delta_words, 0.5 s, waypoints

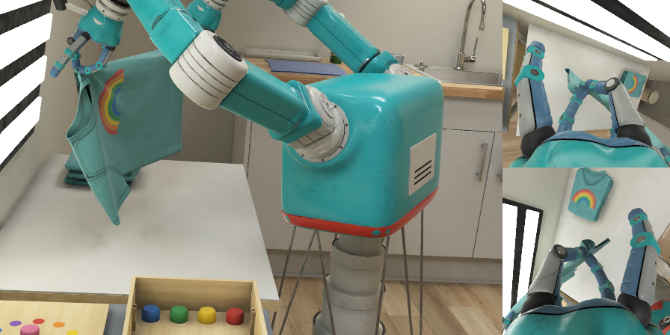R -142 215 1738, -47 85 22, 78 52 -34, 0, tips 0 -8 121, 75 0 121, 0 5 119, -75 0 122. L -305 224 1364, -46 86 20, -80 -50 33, 0, tips 0 7 121, 75 0 122, 0 -4 119, -75 0 122. Base. Camera 1343, 2 28 96, 100 -8 0

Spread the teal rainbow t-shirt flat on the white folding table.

R left 28 away 3 tipaway 2 ccw 6 tipleft 4t500523482i500500500m500470472r500500500 L right 10 up 1 near 11 tipaway 1 ccw 6 tipleft 4t500478482i501500500m500529472 B500500500
